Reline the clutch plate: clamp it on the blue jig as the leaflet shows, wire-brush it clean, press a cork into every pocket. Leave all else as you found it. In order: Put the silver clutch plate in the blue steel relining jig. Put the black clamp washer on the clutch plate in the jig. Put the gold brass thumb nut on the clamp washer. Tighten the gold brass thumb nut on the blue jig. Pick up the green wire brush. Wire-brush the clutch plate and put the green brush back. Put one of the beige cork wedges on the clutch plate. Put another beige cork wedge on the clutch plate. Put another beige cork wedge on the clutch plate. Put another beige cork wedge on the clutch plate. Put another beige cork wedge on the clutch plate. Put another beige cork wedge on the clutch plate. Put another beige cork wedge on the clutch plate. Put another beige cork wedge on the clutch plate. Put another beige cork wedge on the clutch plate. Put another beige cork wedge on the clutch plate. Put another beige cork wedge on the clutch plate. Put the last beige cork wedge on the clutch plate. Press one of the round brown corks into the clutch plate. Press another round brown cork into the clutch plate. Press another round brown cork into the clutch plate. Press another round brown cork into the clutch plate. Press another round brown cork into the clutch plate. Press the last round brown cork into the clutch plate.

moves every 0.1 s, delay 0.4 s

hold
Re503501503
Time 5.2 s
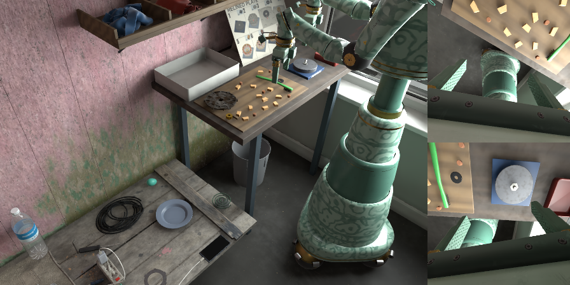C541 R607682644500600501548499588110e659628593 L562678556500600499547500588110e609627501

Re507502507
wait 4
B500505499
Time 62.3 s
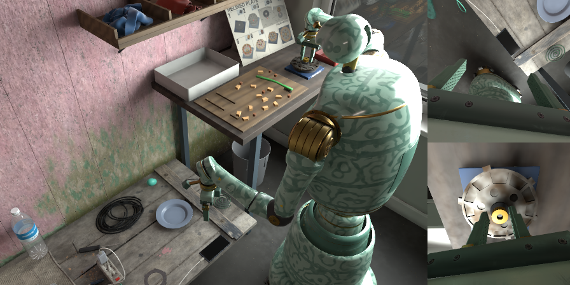C541 R613714654500600500411500546036e664664604 L493778472500600499515501599110e552733433

R500500500501446500500
R499500500500454500500
R500499500500467500500
R500499499500481500500
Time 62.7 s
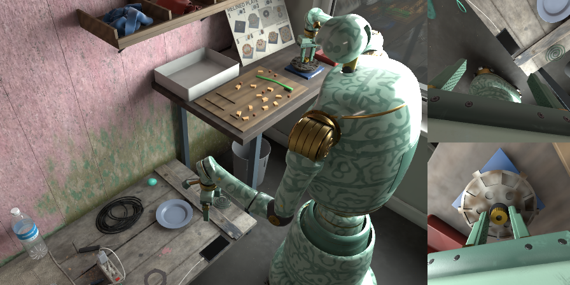C541 R613714654500600500406500466036e664666604 L492778472500600499515501599110e552733433

hold
hold
R501500500
hold
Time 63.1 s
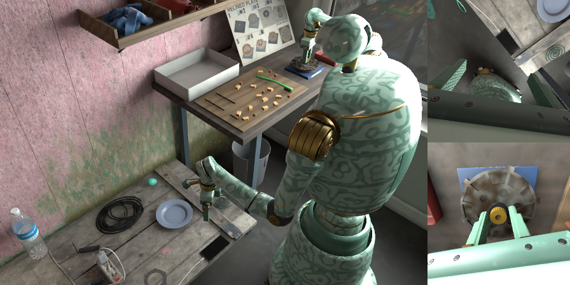C541 R612714655501600500449500414036e663667604 L492778472500600499515501599110e552733433

hold
hold
R500499500500500500482
hold
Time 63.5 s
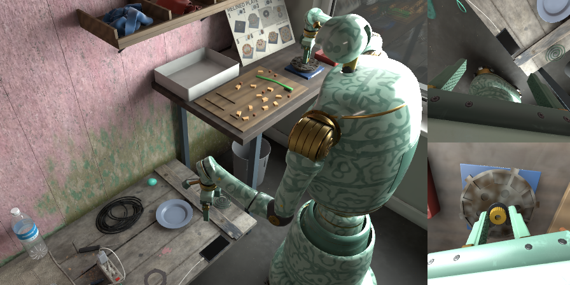C541 R613714655500600500454500411036e663667604 L492778472500600499515501599110e552733433

hold
R500500499
R500500499500502500500
R500500499500516500500
R499500499500531500500
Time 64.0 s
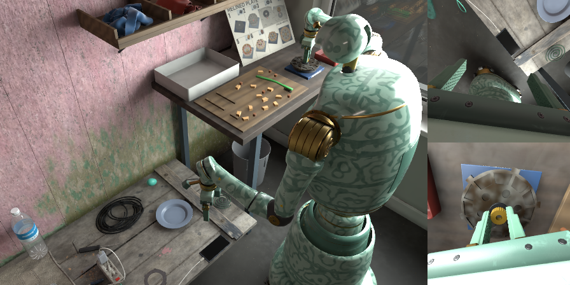C541 R613714655500600500454500411027e663667604 L493778472500600499515501599110e552733433

R499500499500543500500
R500500499500550500500
R500500500500553500500
R500500500500554500500
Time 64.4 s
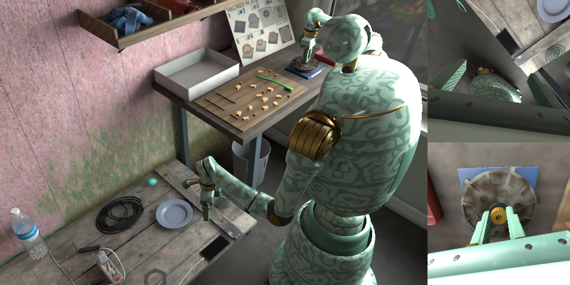C541 R613714655501600500439500421027e663667604 L493778472500600499515501599110e552733433

R500500500500553500500e501494500
R500500500500553500500
R501500500500554500500
R501500500499553500500
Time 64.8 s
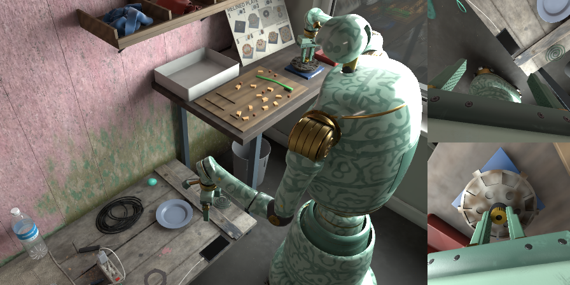C541 R612714655500600500401500486027e663666604 L492778472500600499515501599110e552733433

R501500500499553500500
R501500500500554500500
R502500500500554500500
R502500500499553500500
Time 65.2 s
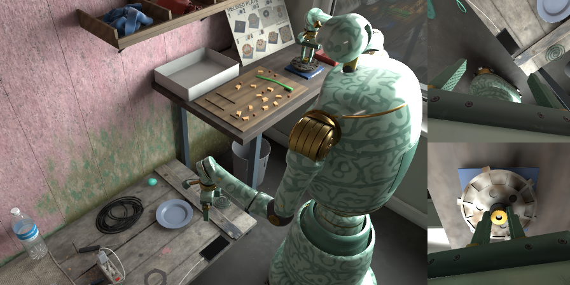C541 R612714655500600500422500563027e664664604 L492778472500600499515501599110e552733433

R502500500499553499500
R502500499499553499500
R502500499499553500500
R502500499499553500500
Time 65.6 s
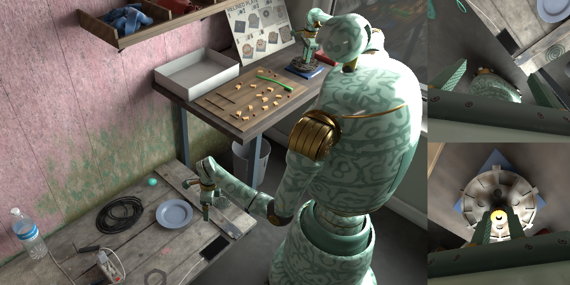C541 R612714655499600500494499600027e664663604 L492778472500600499515501599110e552733433

R502500498499553500500
R502500498499554500500
R502500498499553500500
R502500498499553499500
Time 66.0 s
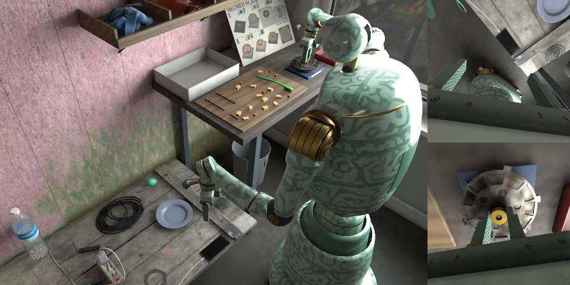C541 R612714655499600501569500572027e664663604 L492778472500600499515501599110e552733433

R501500498499553500500
R501500498499553500500
R501500498499554500500
R501500498499551500500
